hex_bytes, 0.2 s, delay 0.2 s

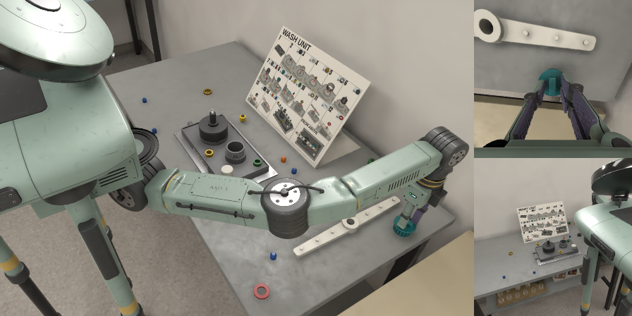R 435 774 582, 0 100 0, 80 0 60, 28. Base. Camera 824, 0 69 72, 100 0 0

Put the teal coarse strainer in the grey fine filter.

800800800800800800F2F800800800
